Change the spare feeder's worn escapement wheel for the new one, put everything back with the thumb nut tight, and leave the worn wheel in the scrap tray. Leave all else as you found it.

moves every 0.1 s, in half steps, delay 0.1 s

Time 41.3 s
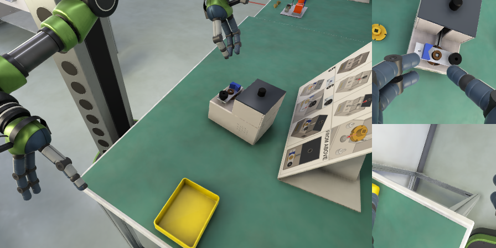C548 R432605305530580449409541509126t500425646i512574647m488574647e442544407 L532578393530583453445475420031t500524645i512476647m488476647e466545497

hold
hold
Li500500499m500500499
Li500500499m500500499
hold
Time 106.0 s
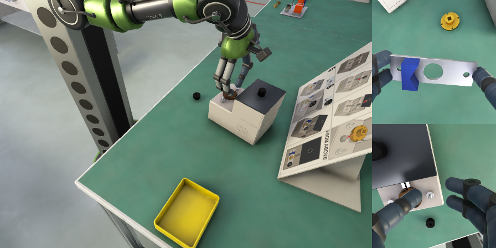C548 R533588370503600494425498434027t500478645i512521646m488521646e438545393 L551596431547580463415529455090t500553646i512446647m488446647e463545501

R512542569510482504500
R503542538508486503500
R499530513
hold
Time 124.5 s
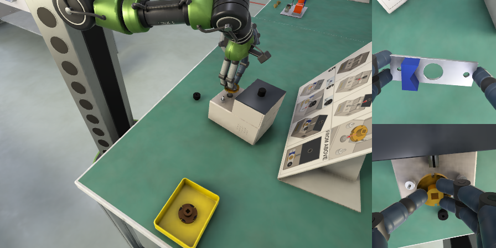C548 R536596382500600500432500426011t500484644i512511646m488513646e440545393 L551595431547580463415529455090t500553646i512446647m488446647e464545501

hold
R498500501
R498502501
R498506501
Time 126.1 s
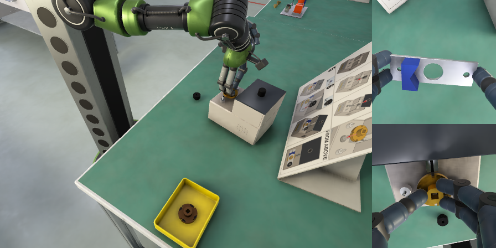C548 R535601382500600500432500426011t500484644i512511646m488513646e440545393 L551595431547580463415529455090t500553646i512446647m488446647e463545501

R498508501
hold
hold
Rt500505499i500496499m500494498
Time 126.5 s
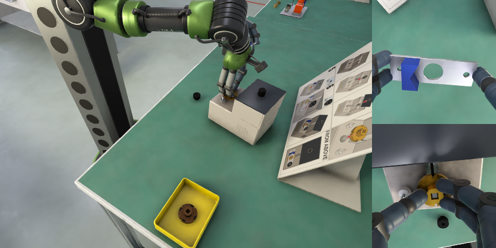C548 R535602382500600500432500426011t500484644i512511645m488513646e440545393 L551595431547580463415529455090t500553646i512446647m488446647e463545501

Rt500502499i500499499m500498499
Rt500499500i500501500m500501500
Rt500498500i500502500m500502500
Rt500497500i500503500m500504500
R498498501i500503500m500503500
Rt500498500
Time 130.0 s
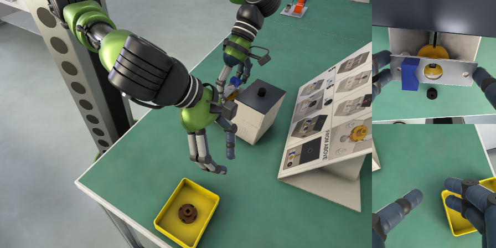C548 R519592312542581460433498426024t500479645i512520646m488520646e435545393 L535599382500600500433500426090t500553646i512446647m488446647e493531462

R494514502
hold
hold
R499498503
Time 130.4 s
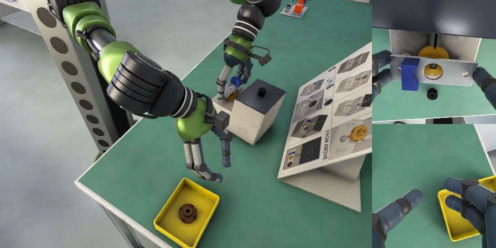C548 R518596311543580458432497427024t500479645i512520646m488520646e435545394 L535599382500600500433500426090t500553646i512446647m488446647e493530462

hold
hold
hold
L498498505
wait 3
L498502501
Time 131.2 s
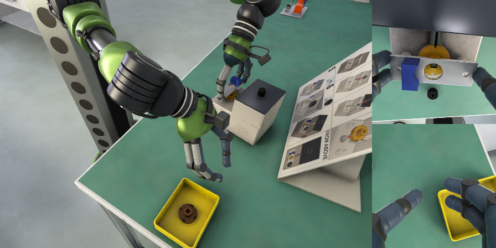C548 R518596311542580458432497427024t500479645i512520646m488520646e435545394 L535599382500600500433500426090t500553646i512446647m488446647e493531462

L500504500
L500506500
L498506501
L499506503
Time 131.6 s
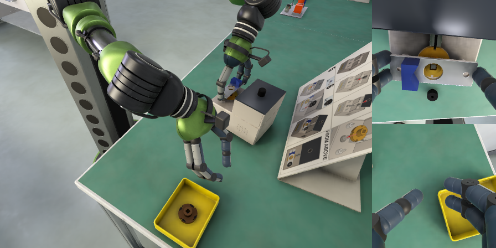C548 R518596311542580458432497427024t500479645i512520646m488520646e435545394 L535600382500600500433500426090t500553646i512446647m488446647e493530462

L497504503
L499504503
L499504503
hold
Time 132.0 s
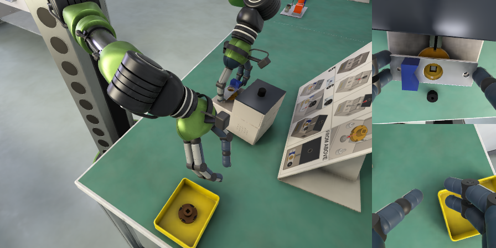C548 R518596311542580458432497427024t500479645i512520646m488520646e435545394 L535601382500600500433500426090t500553646i512446647m488446647e494530462

hold
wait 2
L497500503
L496502502
L496504502
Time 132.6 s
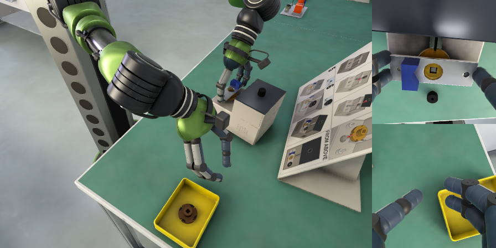C548 R518596311542580458432497427024t500479645i512520646m488520646e435545394 L535601382500600500433500426090t500553646i512446647m488446647e494530461

L498504501
L499504503
L499504503
L499506503
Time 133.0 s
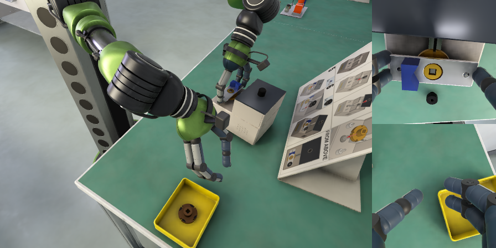C548 R518596311542580458432497427024t500479645i512520646m488520646e435545394 L535602382500600500433500426090t500553646i512446647m488446647e494530461

L499508503
hold
hold
hold
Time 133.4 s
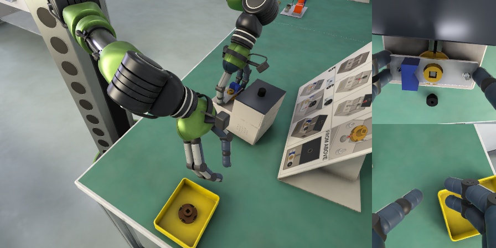C548 R518596311542580458432497427024t500479645i512520646m488520646e435545394 L535604382500600500433500426090t500553646i512446647m488446647e494530461

Lt500477499i500519500m500520500
Lt500492500i500507500m500507500
Lt500501500i500499500m500499500
Lt500502500i500498500m500498500
Lt500503500i500497500m500497500
Lt500503500i500496500m500496500
Lt500506500i500495500m500495500
Li500498500m500498500
Lt500503500
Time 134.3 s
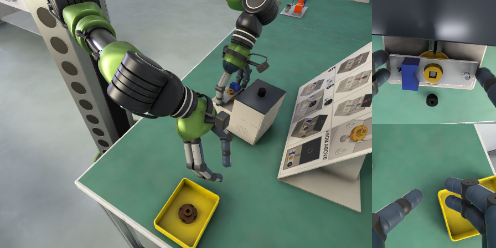C548 R518596311542580458432497427024t500479645i512520646m488520646e435545394 L535604382500600500433500426101t500558645i512441647m488441647e494530461

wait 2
L499496503
L499492503
L499486503
L497480503
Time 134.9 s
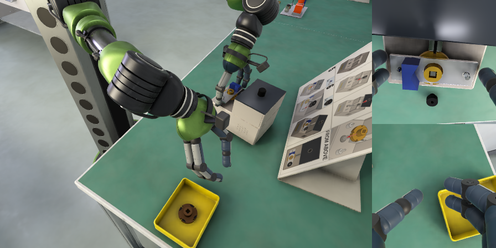C548 R518596311542580458432497427024t500479645i512520646m488520646e435545394 L535603382500600500433500426104t500561645i512440647m488440647e494530461

L497474503
L497468503
L499468503
L499470503
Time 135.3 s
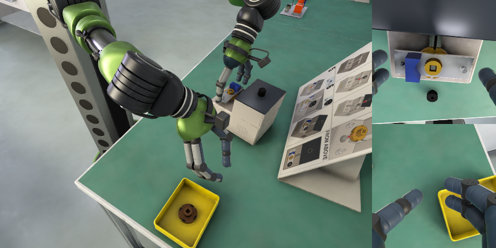C548 R518596311542580458432497427024t500479645i512520646m488520646e435545394 L535600382500600500433500426104t500561645i512440647m488440647e493530462

hold
L499490503
hold
hold
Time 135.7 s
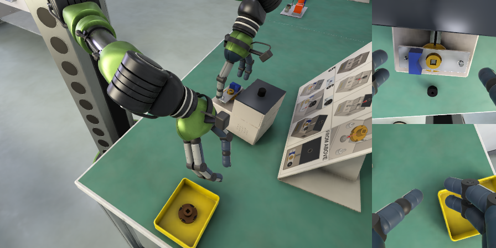C548 R518596311542580458432497427024t500479645i512520646m488520646e435545394 L535596382500600500433500426104t500561645i512440647m488440647e493531462

L489488509500490500500t500491500i500508500m500508500
L479482517500480500500t500488500i500511500m500512500
L464482528500468500500t500488500i500511500m500512500
L453488537500460500500t500488500i500511500m500512500
L446496542498456501500t500488500i500512500m500512500
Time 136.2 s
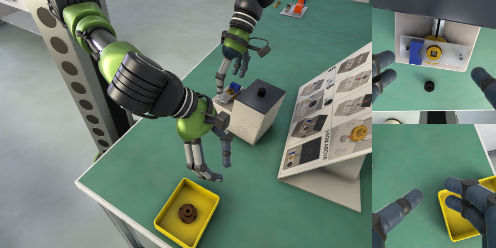C548 R518596311542580458432497427024t500479645i512520646m488520646e435545394 L533594384500600500440500420083t500551645i512450647m488450647e490534466

L445504545498456501500t500488500i500512500m500512500
L447512544498456501500t500488500i500512500m500512500
L448518541500456500500t500488500i500512500m500512500
L452524540500456500500t500489500i500512500m500512500
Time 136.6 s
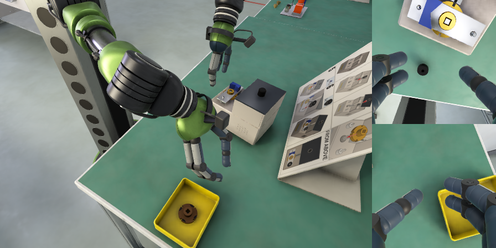C548 R518596311543580458432497427024t500479645i512520646m488520646e435545394 L524594391500600500463500407055t500536646i512464647m488464647e479540477

L453530537500456500500t500497499i500503499m500502499
L458540535500456500500t500493499i500505499m500505499
L461546531500456500500t500499500i500501500m500501500
L470554526500456500500t500495500i500504500m500504500
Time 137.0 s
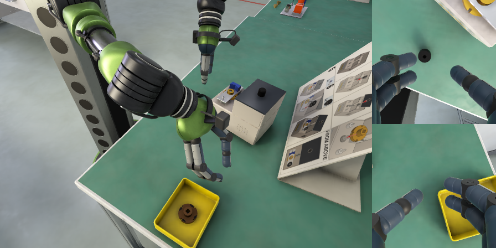C548 R518596311543580458432497427024t500479645i512520646m488520646e435545394 L516599397500600500488500401037t500527645i512472646m488473646e471544487

L475558519499458498500t500500501m500502501
L486554512500462500500t500497500m500502500
L490546508500470500500t500501500
L495528504500480500500
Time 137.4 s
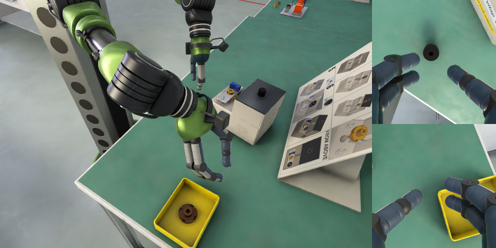C548 R518596311542580458432497427024t500479645i512520646m488520646e435545394 L511609400500600500514500401031t500524645i512476646m488476647e467545493

hold
hold
Lm500499500
hold
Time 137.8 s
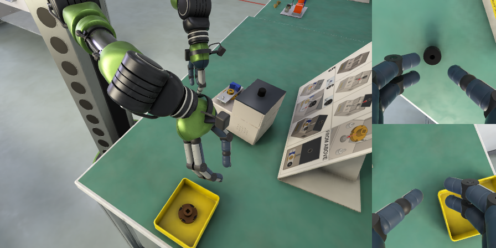C548 R518596311542580458432497427024t500479645i512520646m488520646e435545394 L511613400500600500522500403031t500525645i512476646m488476646e466545493

L499500503
L499514503
L502530504
L502540504
L501542502
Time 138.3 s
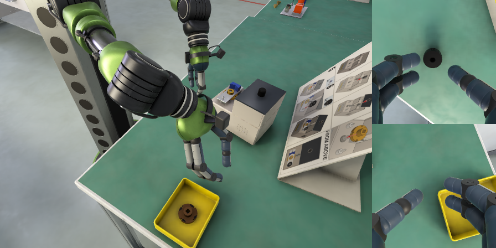C548 R518596311542580458432497427024t500479645i512520646m488520646e435545394 L511616401499600500522500403032t500525645i512476646m488476646e466545493

L499538503
L499532503499500498500
L497520503
hold
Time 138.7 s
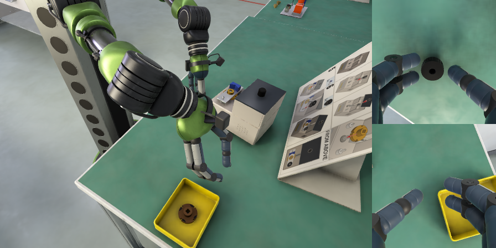C548 R518596311542580458432497427024t500479645i512520646m488520646e435545394 L511622401500600500522500403032t500525645i512476646m488476646e467545491

hold
hold
Lt500496500i500503500m500504500
Lt500493500i500507500m500507500
Lt500497500i500502500m500502500
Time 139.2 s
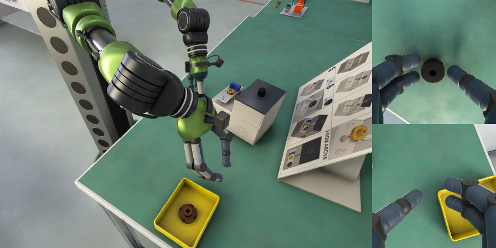C548 R518596311542580458432497427024t500479645i512520646m488520646e435545394 L511623401500600500522500403028t500523645i512478646m488477646e467545491

Lt500498500i500502500m500502500
Lt500496500i500504500m500504500
hold
Lt500499500i500504500m500504500
Lt500498499i500502499m500501499
Lt500493497i500504498m500504498
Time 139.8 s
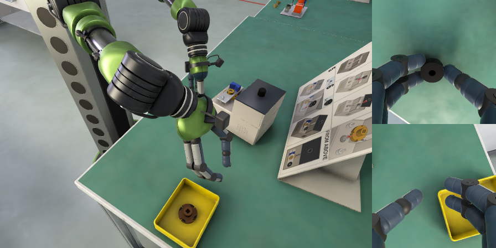C548 R518596311542580458432497427024t500479645i512520646m488520646e435545394 L511623401500600500522500403019t500519646i512482647m488482647e467545492

Lt500489495i500507497m500507497
Lt500489496
L500488500t500491497
L500476500i500508498
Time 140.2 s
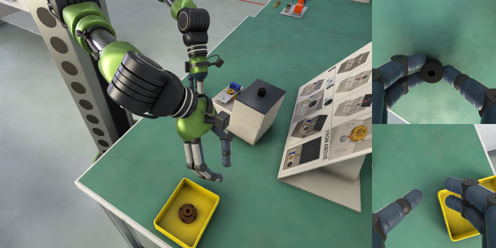C548 R518596311542580458432497427024t500479645i512520646m488520646e435545394 L511623401500600500522500403017t500517644i512482646m488482646e467545492

L500460500
L500446500
L507424491497500499500
L514406481
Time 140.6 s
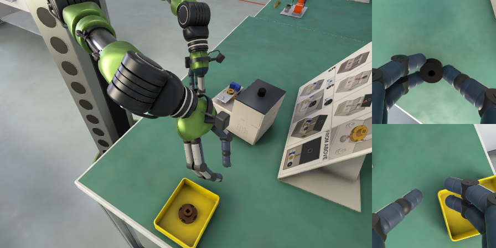C548 R518596311542580458432497427024t500479645i512520646m488520646e435545394 L511617400500600500522500403017t500517644i512483646m488482646e467545492

L528400462
L537404443
L551420424
L557438413
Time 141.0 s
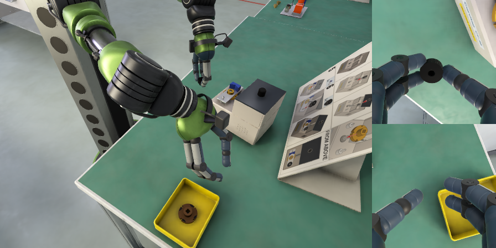C548 R518596311543580458432497427024t500479645i512520646m488520646e435545394 L515602395501600499522498403017t500517644i512483646m488482646e469544488

L559462412
L553482419503502501500
L540500440
L527510461
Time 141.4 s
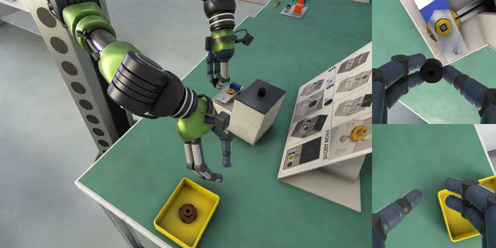C548 R518596311542580458432497427024t500479645i512520646m488520646e435545394 L525594380500600500522500402017t500517644i512483646m488482646e478539473

L513512484
L505506496
hold
hold
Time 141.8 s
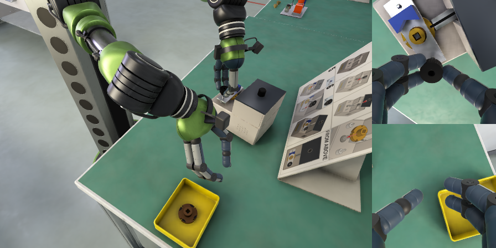C548 R518596311542580458432497427024t500479645i512520646m488520646e435545394 L529596374500600500521500402017t500517644i512483646m488482646e482536467

hold
hold
L498502501
L498506501
L498508501
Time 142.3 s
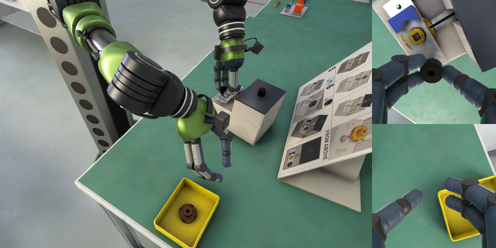C548 R518596311542580458432497427024t500479645i512520646m488520646e435545394 L529596374500600500521500402017t500517644i512483646m488482646e482536467

L499508503
L499506503
L499506503
L499506503
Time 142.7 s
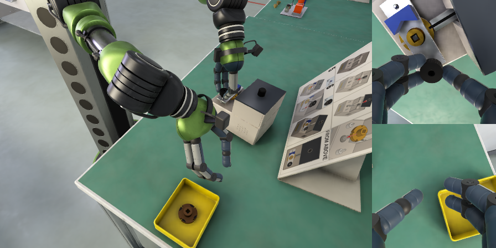C548 R518596311542580458432497427024t500479645i512520646m488520646e435545394 L529597374500600500521500402017t500517644i512483646m488482646e482536466

L499508503
hold
Lt500492498i500509497m500508498
hold
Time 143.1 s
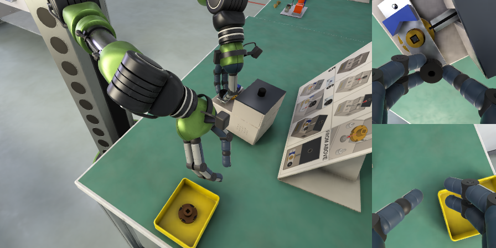C548 R518596311543580458432497427024t500479645i512520646m488520646e435545394 L529599374500600500521500402017t500517645i512483646m488482646e482536466

hold
L499500503498516501500
L499500503498534501500t500493497i500507497m500506498
L497500503500566500500t500493498
L497500503500592500500
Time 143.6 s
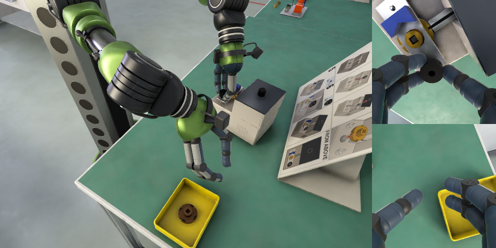C548 R518596311543580458432497427024t500479645i512520646m488520646e435545394 L529599374500600500514500401017t500517645i512483646m488483646e483536466

L497500503500610500500i500506498
L497500503498618501500
L497500503498620501500
L497500503498620501500
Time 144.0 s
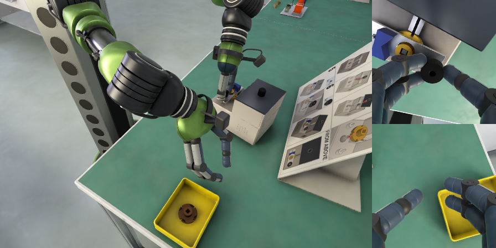C548 R518596311542580458432497427024t500479645i512520646m488520646e435545394 L528599374501600500457501410017t500518645i512483646m488483646e488532462

L497500503500620500500
L497500503500614500500
L497500503497592493500
L496500506489566485500
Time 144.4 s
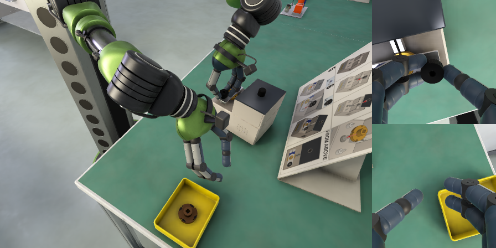C548 R518596311543580458432497427024t500479645i512520646m488520646e435545394 L528599375501600499409501459017t500518645i512483646m488483646e496524452

L494500507484546477500
L494500507485542474500
L496502506494566474500
L498502505506596478500
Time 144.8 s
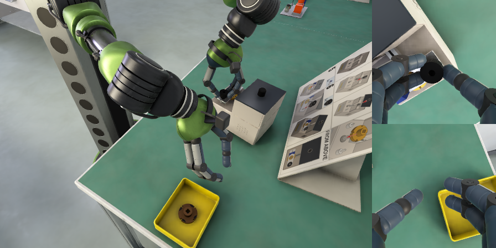C548 R518596311543580458432497427024t500479645i512520646m488520646e435545394 L528599375510599490401509492017t500517645i512483646m488483646e493526454

L500500504514618481500
L502500504519628483500
L502500504519630483500
L502500504520630481500
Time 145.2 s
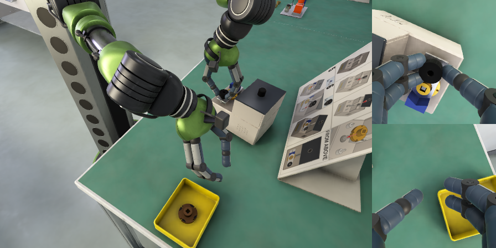C548 R518596311542580458432497427024t500479645i512520646m488520646e435545394 L528599375514598486416519551017t500516645i512482646m488482646e493521447

L501500502517630480500
L501500502519630479500
L503500501520630481500
L502500499520630481500
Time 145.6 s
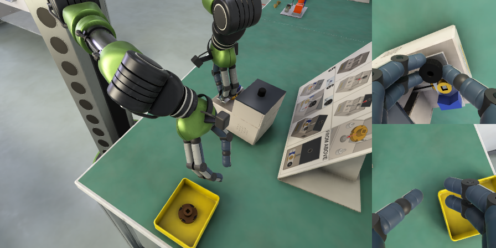C548 R518596311542580458432497427024t500479645i512520646m488520646e435545394 L528599376513598486478516596017t500516645i512483646m488482647e489519442

L500500500517630480500
L500500500517632480500
L500500500517632480500
L500500500517632480500
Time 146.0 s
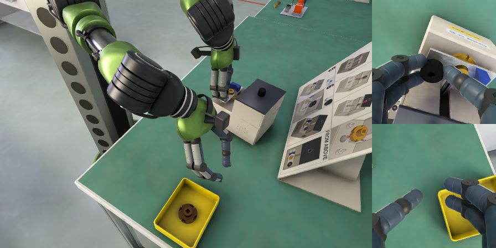C548 R518596311542580458432497427024t500479645i512520646m488520646e435545394 L529599376513598487553504585017t500517645i512484645m488483646e482525447

L500500500516630480500
L500500500516630480500t500493497i500504499m500505498
L500500500516630480500
L500500500516632480500
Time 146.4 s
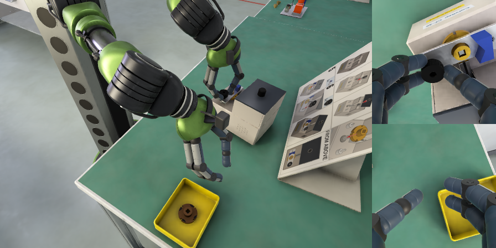C548 R518596311543580458432497427024t500479645i512520646m488520646e435545394 L529599375513598488597491524017t500518646i512484645m488484646e476534459

L498500501516630480500
L500498500514622481500
L500498500507588486500t500491497i500503500m500503500
L500498500501548491500
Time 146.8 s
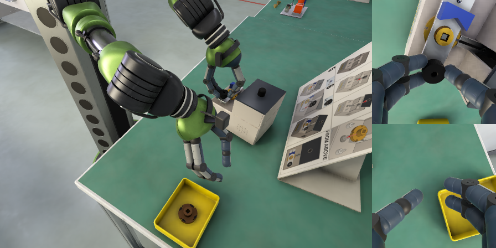C548 R518596311543580458432497427024t500479645i512520646m488520646e435545394 L529599375513599489585483450017t500519646i512484645m488485645e474539470

hold
hold
hold
L501498502496484502500t500493497m500503499
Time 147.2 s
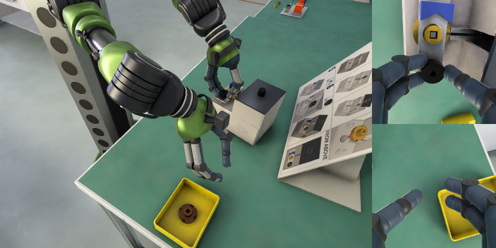C548 R518596311543580458432497427024t500479645i512520646m488520646e435545394 L529599375514598487572481433018t500518645i512484645m488484645e474540473

L501498502495466504500t500497499i500501500m500501500
L499498503490430508500t500501500i500499500m500499500
L499498503486400512500t500502500i500498500m500498500
L499500503482378514500t500503500i500497500m500497500
